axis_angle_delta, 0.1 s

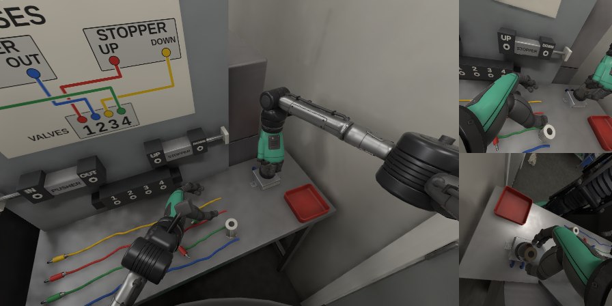R 529 -150 120, 39 5 -92, -92 -7 -39, 48, tips 15 16 124, 24 80 126, 6 79 125, -10 43 56, -22 42 51. L 364 50 150, 40 -64 -65, -85 -53 0, 66, tips 15 -6 124, 24 -88 126, 6 -87 125, -10 -40 66, -22 -39 59. Base. Head -2 47. Camera 78 -3 640, 68 -2 -73, -3 -100 0

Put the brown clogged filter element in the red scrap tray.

right position: 0.3 0.0 0.4; rotation: -0.27 0.92 0.30 1.7; gripper: 3.1; thumb: 0.3 3.0 -0.7; index: -0.2 -2.0 -0.3; middle: 0.0 -1.8 -0.5; ring: 0.0 0.0 0.0; little: 0.0 0.0 0.0
left position: 0.1 0.0 0.0; gripper: 6.6; thumb: 0.0 0.1 0.0; index: 0.0 0.0 0.0; middle: 0.0 0.0 0.0; ring: 0.0 0.0 0.0; little: 0.0 0.0 0.0
base: 0.0 0.0 0.0
head: -0.1 0.0
